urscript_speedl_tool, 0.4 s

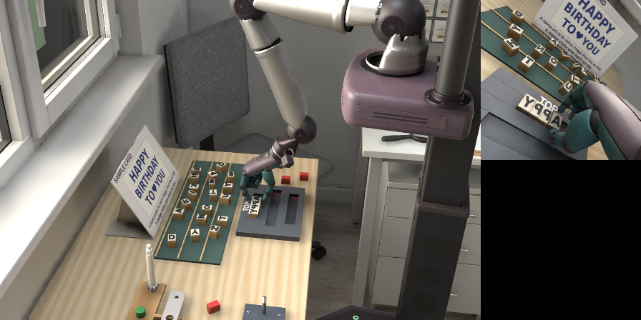R 44 955 1408, 0 100 0, -99 0 15, 18, tips 15 24 124, 15 71 125, 6 43 74, -10 40 66, -22 39 59. Base. Camera 986, 0 51 86, 100 0 0

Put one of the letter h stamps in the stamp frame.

speedl(in_tool([-0.034, 0.071, -0.062, 0.00, 0.00, 0.00]), a=5)
rq_move(207)
set_thumb([0.000, 0.000, 0.000])
set_index([0.000, 0.000, 0.000])
set_middle([0.000, 0.000, 0.000])
set_ring([0.000, 0.000, 0.000])
set_little([0.000, 0.000, 0.000])
set_base([0.000, 0.000, 0.000])
